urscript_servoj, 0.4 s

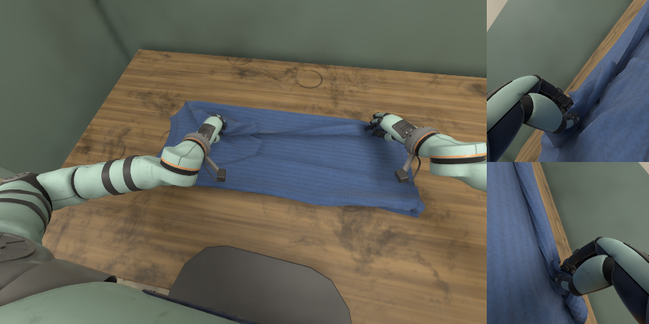R joints 53 71 -67 105 9 -21 62, 576 -232 25, 50 4 -87, 64 66 40, 3, tips 16 35 103, 18 50 105, 4 51 104. L joints 28 54 -49 131 8 -83 94, 475 183 35, 49 3 -87, -87 11 -49, 0, tips 13 -36 103, 17 -49 105, 4 -49 104. Torso joints 208. Base. Head 14 52. Camera 150 18 511, 46 15 -88, 24 -97 -4
servoj([0.9249, 1.2353, -1.1724, 1.8264, 0.1486, -0.3664, 1.0833]) # right
rq_move(247) # right
set_thumb([0.016, 0.035, 0.103]) # right
set_index([0.018, 0.050, 0.105]) # right
set_middle([0.004, 0.051, 0.104]) # right
servoj([0.4896, 0.9433, -0.8498, 2.2890, 0.1448, -1.4412, 1.6446]) # left
rq_move(254) # left
set_thumb([0.013, -0.036, 0.103]) # left
set_index([0.017, -0.049, 0.105]) # left
set_middle([0.004, -0.049, 0.104]) # left
set_torso([0.208])
set_base([0.000, 0.000, 0.0000])
set_head([0.2432, 0.9078])

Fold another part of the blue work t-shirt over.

servoj([0.9245, 1.2429, -1.1716, 1.8382, 0.1525, -0.3720, 1.0846]) # right
rq_move(255) # right
set_thumb([0.014, 0.045, 0.099]) # right
set_index([0.017, 0.041, 0.102]) # right
set_middle([0.004, 0.050, 0.103]) # right
servoj([0.4599, 0.9449, -0.8443, 2.3331, 0.1395, -1.4740, 1.6463]) # left
rq_move(255) # left
set_thumb([0.014, -0.046, 0.099]) # left
set_index([0.017, -0.039, 0.101]) # left
set_middle([0.004, -0.046, 0.103]) # left
set_head([0.2418, 0.9076])
